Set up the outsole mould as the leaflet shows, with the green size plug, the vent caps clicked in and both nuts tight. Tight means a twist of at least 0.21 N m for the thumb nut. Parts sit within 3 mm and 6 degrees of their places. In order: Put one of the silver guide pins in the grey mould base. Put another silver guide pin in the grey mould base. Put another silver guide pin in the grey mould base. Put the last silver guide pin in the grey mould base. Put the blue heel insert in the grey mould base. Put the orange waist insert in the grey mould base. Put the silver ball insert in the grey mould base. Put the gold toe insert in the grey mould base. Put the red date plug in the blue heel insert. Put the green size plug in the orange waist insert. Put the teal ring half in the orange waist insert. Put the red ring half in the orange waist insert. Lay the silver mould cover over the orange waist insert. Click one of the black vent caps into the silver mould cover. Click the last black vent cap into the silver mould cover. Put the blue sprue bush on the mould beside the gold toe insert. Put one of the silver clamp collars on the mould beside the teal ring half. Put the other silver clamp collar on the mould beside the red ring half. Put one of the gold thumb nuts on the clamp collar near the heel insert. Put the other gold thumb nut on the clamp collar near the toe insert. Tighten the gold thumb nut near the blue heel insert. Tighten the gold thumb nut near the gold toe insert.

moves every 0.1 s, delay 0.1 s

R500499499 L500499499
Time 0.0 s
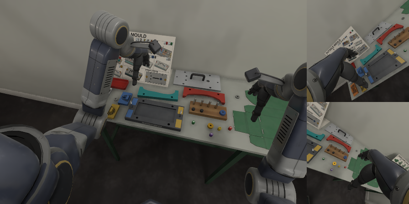C550 R588598331499600500532501595096t515488623i521606624m504606625r487607622l472604602e583614271 L493592363500600500467500405096t515512623i521394624m504394625r487393622l472396602e454607316

R500502499 L500502499
R500508499e500509500 L500508499e500509500
R500516498e500517501 L500516498e500517501
R500522499e500522499 L500522499e500522500
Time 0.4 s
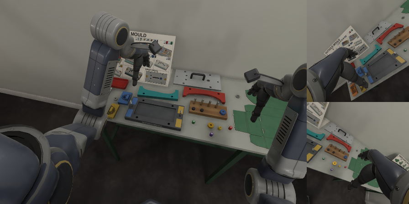C550 R588598331499600500532501595096t515488623i521606624m504606625r487607622l472604602e582613271 L493593363500600500467500405096t515512623i521394624m504394625r487393622l472396602e454606315

R500525500e499523497 L500524499e500524497
R500523499e499522497 L499523499e500523497
R500519498e500520500 L499519498e500520500
R500518498e500520501 L500518498e500519501
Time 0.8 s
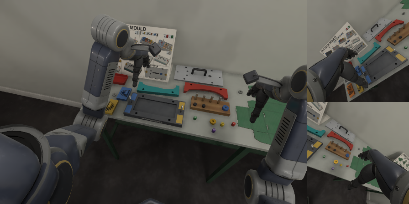C550 R588600331499600500532501595096t515488623i521606624m504606625r487607622l472604602e582614270 L493594363500600500467500405096t515512623i521394624m504394625r487393622l472396602e453607314

R500519499e500520501 L500519499e500520501
R499518499e501519502 L500518499e501519502
R499512499e502514504 L500512499e501514504
hold
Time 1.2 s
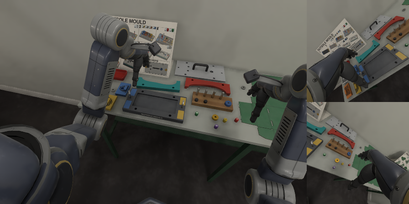C550 R588599331499600500532501595096t515488623i521606624m504606625r487607622l472604602e582614270 L493593363500600500467500405096t515512623i521394624m504394625r487393622l472396602e453607315

L500499499
hold
hold
hold
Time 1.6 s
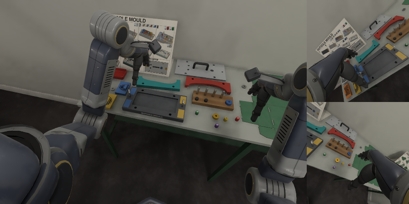C550 R588598331499600500532501595096t515488623i521606624m504606625r487607622l472604602e583614271 L493592363500600500467500405096t515512623i521394624m504394625r487393622l472396602e454607316

hold
R501499501501499499500
R501496504502496498500e509498499
R502494507503493497500e518495497
R503493510504490496500e525493494
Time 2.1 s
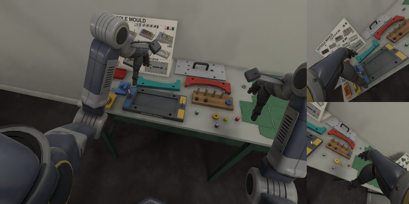C550 R588597332501600501530499595096t515488623i521606624m504606625r487607622l472604602e584614271 L493592363500600500467500405096t515512623i521394624m504394625r487393622l472396602e454607316

R503494511504488496500e530491490
R503497510503487496500e534489486
R503502507502486497500e536488481
R504509503500486498500e537488477
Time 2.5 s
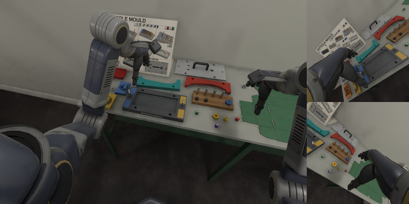C550 R590595337506600507513493599096t515488623i521606624m504606625r487607622l472604602e597609267 L493592363500600500467500405096t515512623i521394624m504394625r487393622l472396602e454607316

R505515499498488500500e536487473
R506518495497491503500e531487472
R507519491496493504500e526488472
R506519489496495505500e521490475
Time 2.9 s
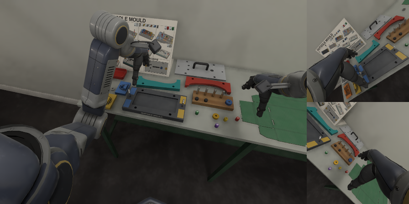C550 R592601337506600505495495600096t515488623i521606624m504606625r487607622l472604602e612604256 L493592363500600500467500405096t515512623i521394624m504394625r487393622l472396602e453607316

R505515491497497505500e515492480
R504510493498499503500e509495487
R502504496499499501500e504497494
R500501498
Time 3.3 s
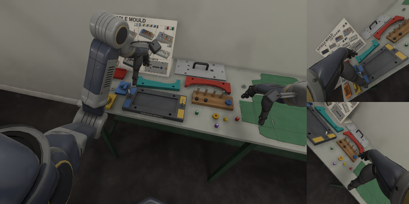C550 R594608334500600500490500599096t515488623i521606624m504606625r487607622l472604602e619600248 L493592363500600500467500405096t515512623i521394624m504394625r487393622l472396602e453607316

R499500499500500500500
hold
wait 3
R499498499
hold
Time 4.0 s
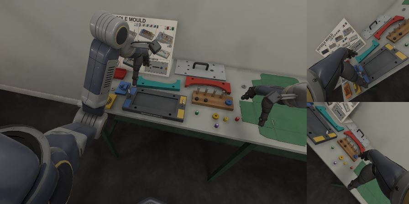C550 R594608333499600499489501599096t515488623i521606624m504606625r487607622l472604602e620600247 L493592363500600500467500405096t515512623i521394624m504394625r487393622l472396602e453607316

hold
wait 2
Ri501500500r500492501l500499501
Ri502500500m501500500r500462496l502480507
Ri502500500m502500500r502437471l505448498
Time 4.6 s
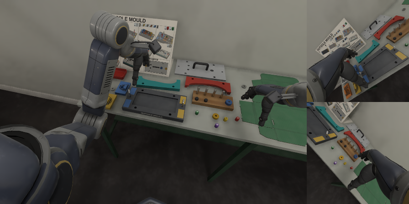C550 R594608333499600499489501599096t515488623i522605624m504606625r487601622l472603603e620600247 L493592363500600500467500405096t515512623i521394624m504394625r487393622l472396602e453607316

Rr502447450l507438471
Rr502474452l505459452
Rr501496473l502486462
Rl500500483
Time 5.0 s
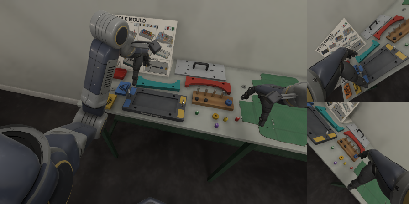C550 R594608333499600499489500599096t515488623i523606624m506606625r490540572l479538569e620600247 L493592363500600500467500405096t515512623i521394624m504394625r487393622l472396602e453607316

hold
Rr500500499l500501498 B503502501
Rr500500499l501501499 B510509504
R499500500l501501499 B520519508
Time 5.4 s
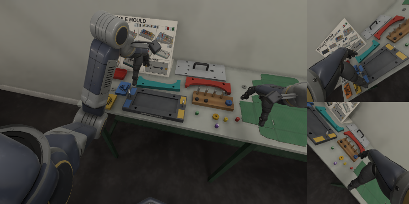C550 R594608334499600500489500599096t515488623i523606624m506606625r490540567l478539561e620600247 L493592364500600500467500405096t515512623i521394624m504394625r487393622l472396602e453607316

B530528512
B538534515
B542538517
B543539518
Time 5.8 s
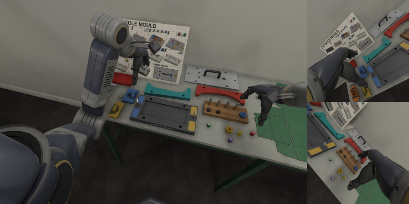C550 R594608334499600499489501599096t515488623i523606624m506606625r490540566l479539560e621600244 L493593364500600500467500405096t515512623i521394624m504394625r487393622l472396602e455607313

B541538517
B537534515
B530527512
B520518508
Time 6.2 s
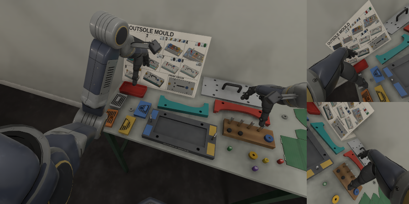C550 R594608333500600499489501599096t515488623i523606624m506606625r490540566l479539560e621600243 L493593363500600499467500405096t515512623i521394624m504394625r487393622l472396602e455607313

B510509504
hold
hold
hold
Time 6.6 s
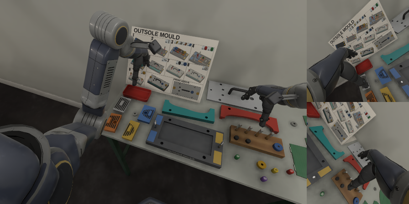C550 R594608333500600499489500599096t515488623i523606624m506606625r490540566l479539560e620600246 L493592363500600500467500405096t515512623i521394624m504394625r487393622l472396602e454607315

hold
hold
hold
hold
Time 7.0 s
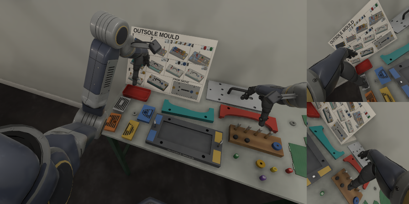C550 R594608333499600499489501599096t515488623i523606624m506606625r490540566l479539560e620600247 L493593363500600499467499405096t515512623i521394624m504394625r487393622l472396602e454607315

hold
hold
R500512500500501500500t500502501i501497501m500498500
R499526501500502500500t500510501i500487501m500490500
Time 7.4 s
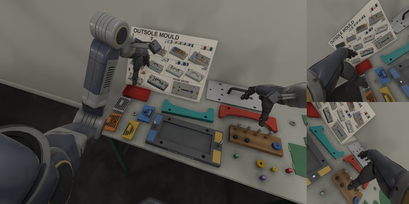C550 R594609333500600500489500599096t515488623i523606624m506606625r490540566l479539560e620600247 L493592363500600500467500405096t515512623i521394624m504394625r487393622l472396602e453607316

R499535501500502500500t500511501i500485501m500488500
R500538501500502500500t500514501i500489500m500488500
R500532500500502500500t500512500i500490500m500488500
R500521499t500512500i500489500m500488500e494509492
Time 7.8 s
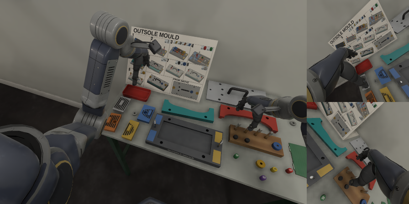C550 R594624334499600499493501600074t515502625i523590626m506593625r490540566l479539560e615608243 L493592363500600500467500405096t515512623i521394624m504394625r487393622l472396602e453607316

R500510499t500512500i500489500m500488500
Rt500511500i500489500m500488500
Rt500510500i500488500m500488500
Rt500509500i500494500m500489500
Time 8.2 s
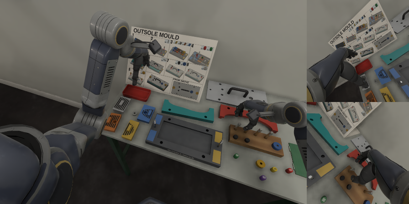C550 R594628334499600499493501600045t515516625i523576626m506577625r490540566l479539560e613611240 L493592363500600500467500405096t515512623i521394624m504394625r487393622l472396602e453607316

Rt500508500i500494500m501495500
Rt500503500m501496500
Rt500500499i500498500m500499500
Rt500506499i500496499m500495499r500500499l500500499
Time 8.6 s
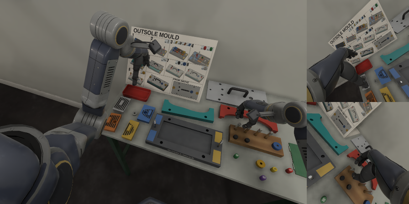C550 R594628334499600499493501600029t515524625i523568626m507569625r490540566l479539560e613611240 L493592363500600500467500405096t515512623i521394624m504394625r487393622l472396602e453607316

R500501499t500502500i500500499m500499500r500500499
R500506499r500500501
R501511500i500502500m500502500r500500501
R501513500l500500501
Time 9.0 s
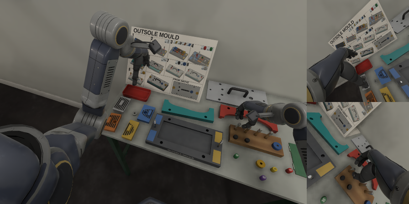C550 R595630334499600499493501600026t515526624i523567625m507567625r490540566l479539559e613611240 L493592363500600500467500405096t515512623i521394624m504394625r487393622l472396602e453607316

R499513499
R499512499
R499511499
R499506499
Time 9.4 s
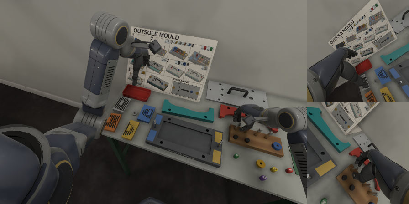C550 R595636334499600499493501600027t515526624i523568625m507568625r490540567l479539560e610614238 L493592363500600500467500405096t515512623i521394624m504394625r487393622l472396602e453607316

hold
hold
Rt500505500i500497500m500496500
hold
Rt500505500i500497500m500496500
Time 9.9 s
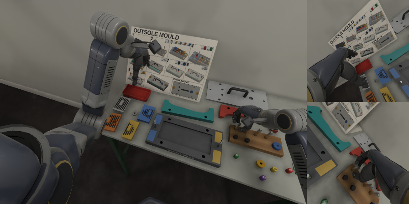C550 R595637334499600499493501600023t515528624i523567625m506566625r490540567l479539560e610614238 L493592363500600500467500405096t515512623i521394624m504394625r487393622l472396602e453607316

Rt500504500i500497500m500496500
Rt500504500i500497500m500496500
Rt500504500i500496500m500496500
Rt500504500i500496500m500495500
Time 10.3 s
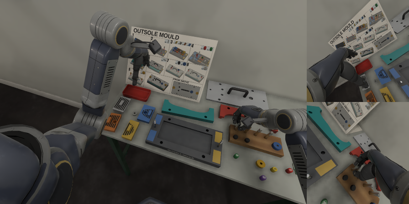C550 R595637334499600499493501600013t515533624i523563625m506561625r490540567l479539560e610614238 L493592363500600500467500405096t515512623i521394624m504394625r487393622l472396602e453607316

Rt500504500i500496500m500495500
Rt500504500i500496500m500495500
Rt499500500i500496500m499500500
Ri500496501m500501500
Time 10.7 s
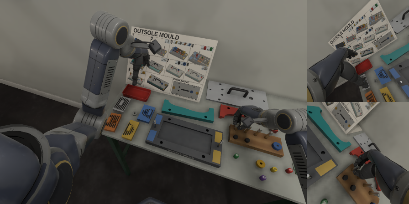C550 R595637334499600499493501600006t516536625i524558625m507556626r490540567l479539560e610614238 L493592363500600500467500405096t515512623i521394624m504394625r487393622l472396602e453607316

R500500499t500505499i500500499m500498499r500500499l500500499
Rt501511497i499499499m500495498r500500497l500500498
Rl501500497
Ri499497499m500495498r500500497
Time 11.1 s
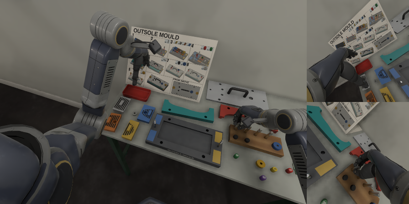C550 R595637334499600499493501600004t515538624i524558625m506557625r490540565l478539559e610615238 L493592363500600500467500405096t515512623i521394624m504394625r487393622l472396602e453607316

Ri499495498r500500497l501501497
Rr500500497
R500496499r500500497l500500498 L496501499500503500500
R500489499r500500497l500500498 L489505500500508500500
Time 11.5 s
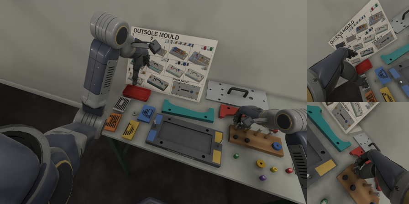C550 R595637334499600499493501600004t515538624i523558625m507556625r490540561l479540555e610615238 L493593363500600500467500406096t515512623i521394624m504394625r487393622l472396602e453607316

R497484500 L482507501500513500500
R491483500r500501497l500501498 L478507501500516500500
R480484502e504493512 L476506501501517499500e482504492
R465485505e501493519 L476505500500517499500e476501492
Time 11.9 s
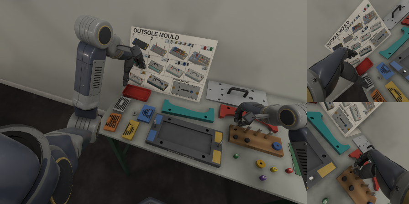C550 R592631335499600499493501600004t515538624i523558625m507556625r490541558l479541553e611613240 L485595364500600500448500414096t515512623i521394624m504394625r487393622l472396602e449609313

R453488507r500501499l500501498e496495525 L476506501500517500500e474498493
R448492508e493496528 L476508502500518500500e474497493
R448495508e490496530 L476509502500518500500e475497492
R448496507r499501499e487496530 L476510502500517500500e476496492
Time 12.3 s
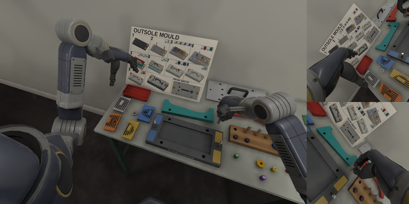C550 R572626338499600499493501600004t515538624i523558625m507556625r490542557l478542551e610610250 L475599365500600500427500432096t515512623i521394624m504394625r487393622l472396602e438609309

R447497507e484495531 L478514501500516500500e476496490
R448499507e482494532 L479519501500516500500e476496488
R448500508e479494532 L483521500500513500500e479497488
R448501508e476493531 L490519500500507500500e487501489
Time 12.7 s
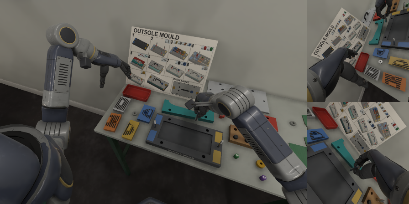C550 R549626341500600499493501600004t516538624i523558625m507556625r490542556l478542551e603608263 L465606366500600500412500452096t515512623i521394624m504394625r487393622l472396602e427608304

R450503507e474494528 L496513499500503500500
R455505506e474495523
R465507504t501509497m499495498r500501500e479497516
R478509502t501510497i499495499m499494498
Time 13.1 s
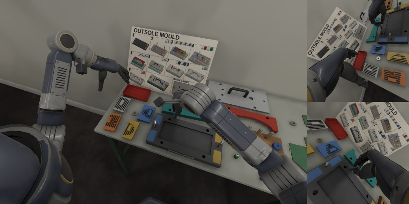C550 R528628344500600499493501600004t516538624i523558625m507556625r490542556l478542551e592605275 L463611366500600499410500456096t515512623i521394624m504394625r487393622l472396602e424608300

R489508501t501511496i499494498 L501499499
R496503500t501507498i500496499m500496499
Rt500507498
hold
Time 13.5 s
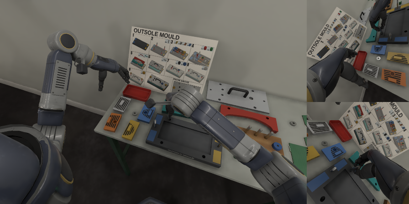C550 R523631345500600499493501600003t516539624i524558625m506555625r490543556l478542551e587605278 L464611366500600499410500456096t515512623i521394624m504394625r487393622l472396602e424608301

Rm500497498
hold
hold
hold
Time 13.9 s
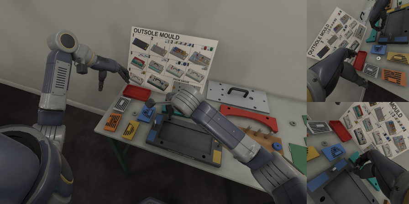C550 R523631345499600499493501600003t516538624i524558625m506555625r490543556l478542551e588605278 L463611366500600499410500456096t515512623i521394624m504394625r487393622l472396602e424608301

R501500498 L501499498
R502500498 L501498497
hold
hold
hold
